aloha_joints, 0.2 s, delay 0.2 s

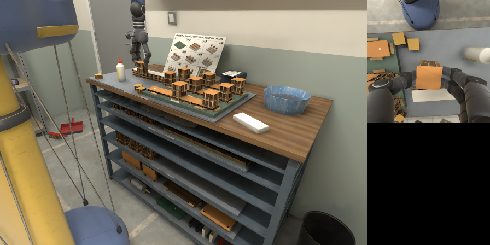R joints 95 40 -117 122 -68 -9 110, 598 -180 1024, 0 1 -100, 50 87 1, 50, tips 0 -37 176, 15 36 178, -15 36 178. Torso joints 915. Base. Camera -487 -734 1267, 85 24 -46, 28 -96 1
[1.666, 0.691, -2.034, 2.136, -1.184, -0.154, 1.923, 0.33, 0.000, -0.037, 0.176, 0.015, 0.036, 0.178, -0.015, 0.036, 0.178, 0.915, 0.000, 0.000, 0.000]

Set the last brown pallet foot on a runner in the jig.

[1.678, 0.883, -2.089, 2.312, -1.198, -0.231, 1.814, 0.23, 0.000, -0.020, 0.172, 0.015, 0.023, 0.175, -0.015, 0.023, 0.175, 0.916, 0.000, 0.000, 0.000]
